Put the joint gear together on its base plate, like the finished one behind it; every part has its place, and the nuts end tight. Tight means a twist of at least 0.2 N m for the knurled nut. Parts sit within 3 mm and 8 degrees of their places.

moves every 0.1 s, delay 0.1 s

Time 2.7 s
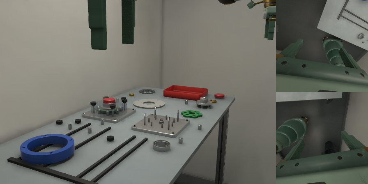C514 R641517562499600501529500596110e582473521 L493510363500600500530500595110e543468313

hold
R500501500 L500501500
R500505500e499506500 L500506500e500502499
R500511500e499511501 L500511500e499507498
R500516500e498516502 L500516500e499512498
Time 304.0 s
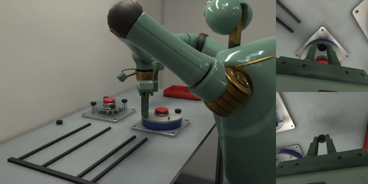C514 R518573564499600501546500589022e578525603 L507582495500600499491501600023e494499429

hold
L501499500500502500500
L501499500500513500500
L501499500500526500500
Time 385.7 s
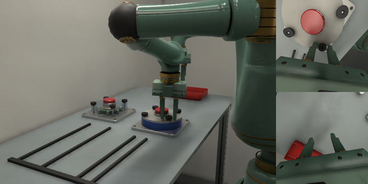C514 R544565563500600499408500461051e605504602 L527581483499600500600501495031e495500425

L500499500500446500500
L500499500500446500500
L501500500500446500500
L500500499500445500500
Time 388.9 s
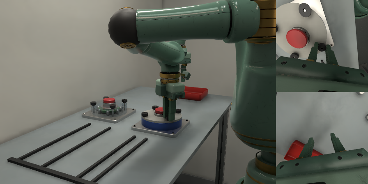C514 R544565563500600499408500461051e605505602 L527582484500600500528500404023e495505423

L500500500500554500500
L500500500500554500500
L500500500500555500500
L500500500500555500500
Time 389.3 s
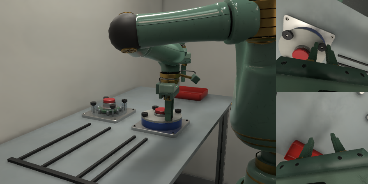C514 R544565563500600499408500461051e605505602 L527582484500600499449499414023e495508422

L500500500500554500500
L500500500500554500500
L500500500500554500500
L500500500500554500500
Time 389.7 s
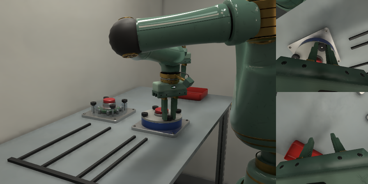C514 R544565563500600499408500461051e605505602 L527582484500600499403499477023e496510421

L500500500500554500500
L500500500500545500500
L500500500500534500500
L500500500500520500500
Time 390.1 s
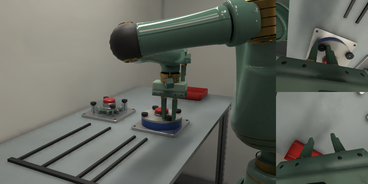C514 R544565563500600499408500461051e605505602 L528582484499600500412499547023e496513420

hold
hold
hold
L500500500500500500514
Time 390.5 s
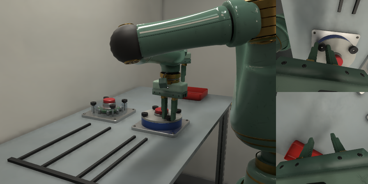C514 R544565563500600499408500461051e605505602 L528582484499600500417499556023e496513420

L500500500500500500508
hold
L501499499
L501499499500492499500
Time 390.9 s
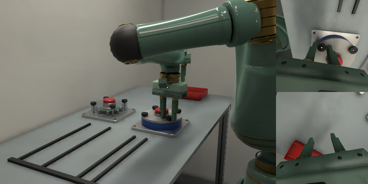C514 R544565563500600499408500461051e605505602 L528582484499600500417499556031e496513420

L501500500500480500500
L500500500500467500500
L500499500500455500500
L500499500500447500500
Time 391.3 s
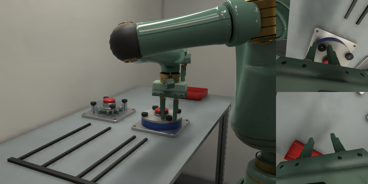C514 R544565563500600499408500461051e605505602 L527582484500600499401500514031e496511421

L501499500500445500500
L501499500500446500500
L500499500500446500500e500496501
L500500500500445500500
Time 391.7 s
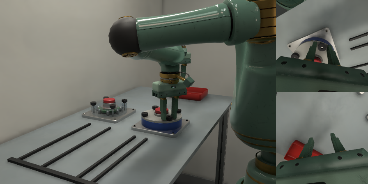C514 R544565563500600499408500461051e605504602 L527582484500600500422500438031e495509422

L501500500500446500500
L501500500500446500500
L500499500500446501500
L500500499500445500500
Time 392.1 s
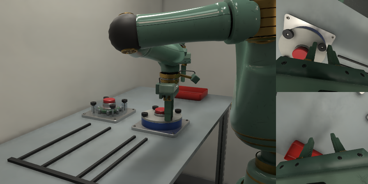C514 R544565563500600499408500461051e605504602 L527582484500600500491500400031e495506423

L500499500500446500500
L500499500500446500500
L500499500500446500500
L500500500500446500500
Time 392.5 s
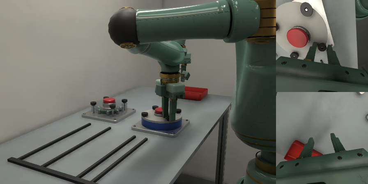C514 R544565563500600499408500461051e605504602 L527582484500600500565500424031e495503424

L500500499500445500500
L500499500500445500500
L500499500500446500500
L500500500500446500500
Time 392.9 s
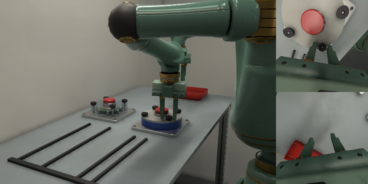C514 R544565563500600499408500461051e605504602 L527582483500600500600500495031e495500425

L500500499500445500500
L501500499500446500500
L501499500500446500500
L500499500500446500500e500496501
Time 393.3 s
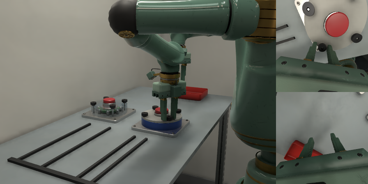C514 R544565563500600499408500461051e605504602 L528582484499600500573501569031e495497427

L501499500501445500500
L501500500501450500500
L501500499500459500500
L500500499500472500500
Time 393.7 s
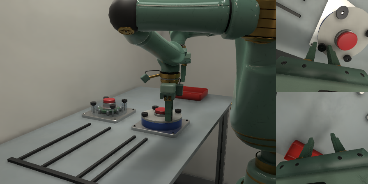C514 R544565563500600499408500461051e605504602 L528582484499600500509500600031e495495428

hold
L500499500500497500500
hold
L501499500500500500469
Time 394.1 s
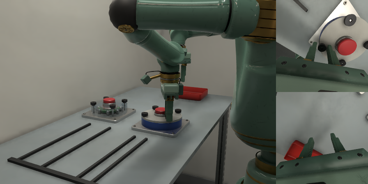C514 R544565563500600499408500461051e605504602 L528582484499600500498500600031e495495428

hold
hold
L500500500
L500500500500508500500
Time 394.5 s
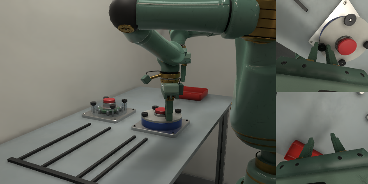C514 R544565563500600499408500461051e605504602 L528582484499600500498500600023e495495428

L500500500500520500500
L500500500500534500500
L500500500500546500500
L500500500500552500500
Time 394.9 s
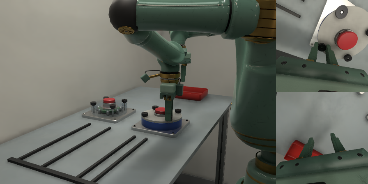C514 R544565563500600499408500461051e605504602 L528582484499600500543500590023e495496427

L500500499500554500500
L500500499500555500500
L500500499500555500500
L500500499500554500500
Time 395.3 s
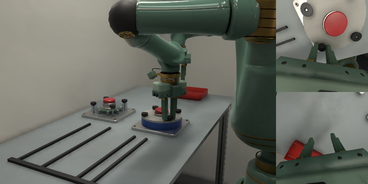C514 R544565563500600499408499461051e605504602 L528582483500600500595500531023e495499426

L500500499500554500500
L500500499499554500500
L500500499499554500500
L500500499500555500500
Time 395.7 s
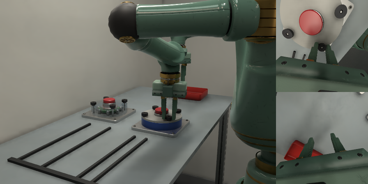C514 R544565563500600499408499461051e605504602 L527582483500600500589500454023e495501425

L500500499500555500500e500510495
L500500499500554500500
L499500500500554500500
L499500500500555500500
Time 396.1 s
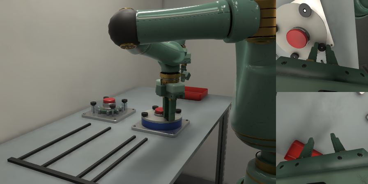C514 R544565563500600499408500461051e605504602 L527582484501600500527500404023e495505423

L499500500500554500500
L499500500500554500500
L499500500500555501500
L500501500500555501500
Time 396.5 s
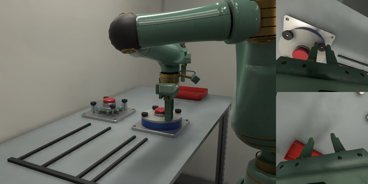C514 R544565563500600499408499461051e605504602 L527582484500600499450500414023e495507422

L500501500500555500500
L500501500500554500500
L500501500500555500500
L500501501500554500500
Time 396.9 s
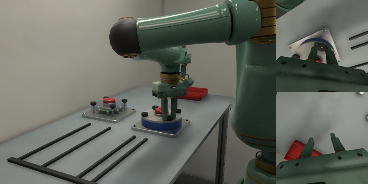C514 R544565563500600499408500461051e605504602 L527582484500600499403500478023e496510421

L500500501500554500500
L500500501500549500500
L500500501500541500500
L500500500500526500500
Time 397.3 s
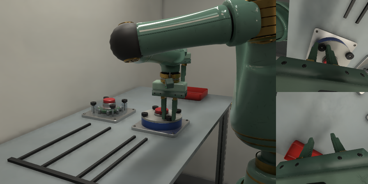C514 R544565563500600499408500461051e605504602 L528582484499600499412500547023e496513421

L500500500500512500500
hold
hold
L501500501500500499514
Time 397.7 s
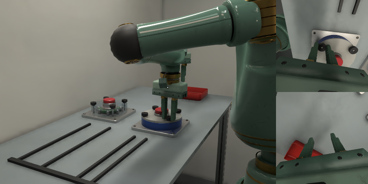C514 R544565563500600499408500461051e605504602 L528582484499600499417500556023e496513420

L501500501500500499508
hold
L500500500
L500500499500498500500
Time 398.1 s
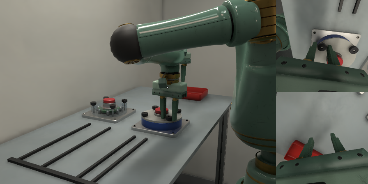C514 R544565563500600499408500461051e605504602 L528582484500600499417500556031e496513420

L500500499500487501500
L500500500500473501500
L501499500500459500500
L501499500501450500500
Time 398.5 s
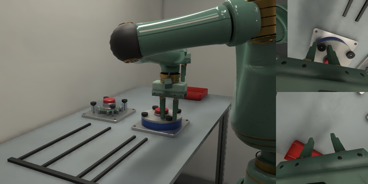C514 R544565563500600499408500461051e605504602 L527582484500600499402500522031e496512421

L500499500501447500500
L500500499500446500500
L500500499500446500500
L500499500500446500500
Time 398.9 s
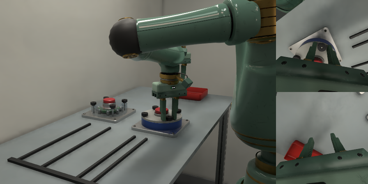C514 R544565563500600499408500461051e605504602 L527582484500600500416500446031e495509421

L501499500500446500500
L501499500500445500500
L501500500500446500500
L500500500500447500500
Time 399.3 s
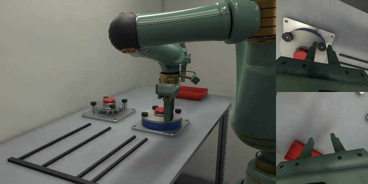C514 R544565563500600499408500461051e605504602 L527582484500600500481500402031e495506423

L500499500500446500500
L500499499500446500500
L500499500500446500500
L501499500500446500500e500497502
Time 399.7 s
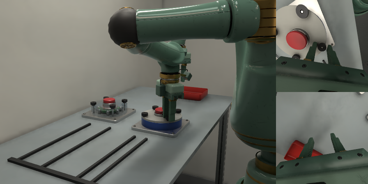C514 R544565563500600499408500461051e605504602 L527582484500600500557500418031e495503424

L501500500500445500500
L500500500500445500500
L500500500500446500500
L500499500500446500500
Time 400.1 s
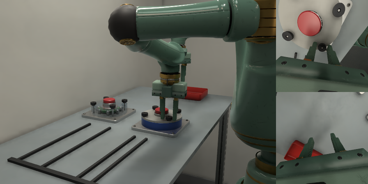C514 R544565563500600499408500461051e605504602 L527582484500600500599500486031e495501425

L501499499500446500500
L501500499500445500500
L500500500500445500500
L500500500500446500500
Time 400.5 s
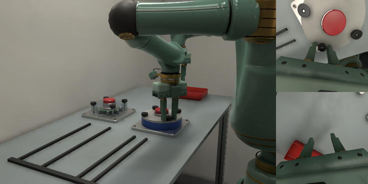C514 R544565563500600499408500461051e605504602 L528582484499600500579500562031e495498426

L500500500500446500500
L501500500501447500500
L500499499501455500500
L500499499500466500500
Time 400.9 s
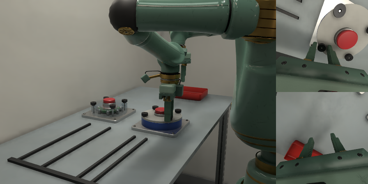C514 R544565563500600499408500461051e605504602 L528582484499600500516500599031e495495428

L500499500500481500500
L501499500500493500500
hold
L500500500500500500469
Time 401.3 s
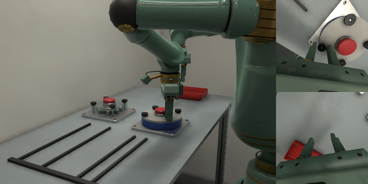C514 R544565563500600499408500461051e605504602 L528582484499600500498500600031e495494428

L500500500
hold
hold
L500500500500503500500
L500500500500514500500
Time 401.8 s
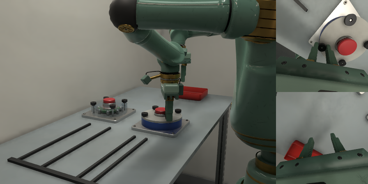C514 R544565563500600499408500461051e605504602 L528582484499600500498500600023e495495428

L500500500500527500500
L500500500500540500500
L500500500500549500500
L500500500500553500500
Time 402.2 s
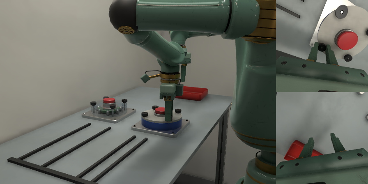C514 R544565563500600499408500461051e605504602 L528582484499600500543500590023e495496427

L500501500500554500500
L500501500500555500500e500510495
L500501499500554500500
L500501499500554500500
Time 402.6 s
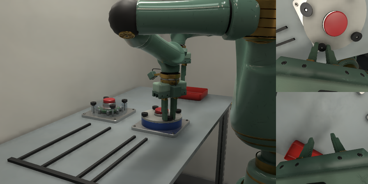C514 R544565563500600499408499461051e605504602 L528582483500600500595500531023e495500425

L500500499499555500500
L500500500499554500500
L500500500500554500500
L500500500500554500500
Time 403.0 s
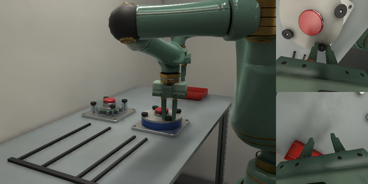C514 R544565563500600499408500461051e605504602 L527582483500600500589500454023e495502424

L500500500500555500500
L500500500500554500500
L500500500500554500500
L499500500500554500500
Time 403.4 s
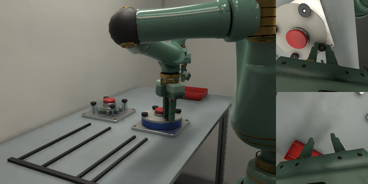C514 R544565563500600499408500461051e605504602 L527582484500600500527500404023e495505423

L499500500500554500500
L499500501500554500500
L499500501500555500500e500510497
L499500501500555500500
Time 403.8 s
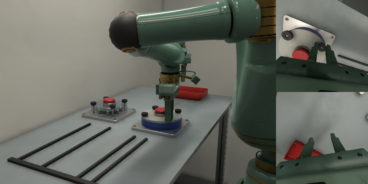C514 R544565563500600499408500461051e605504602 L527582484500600499449500414023e495508422

R500500500 L499500501501554500500
L500500500501555500500
L501500498500554500500
L500500498500555500500
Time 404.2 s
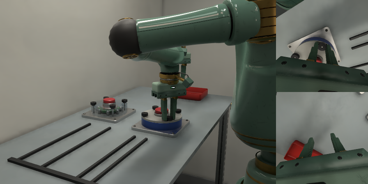C514 R544565563500600499408499461051e605504602 L527582485500600500403500477023e496511421

L500500499500554500500
L500500499500547500500
L500499499500534500500
L500499499500520500500
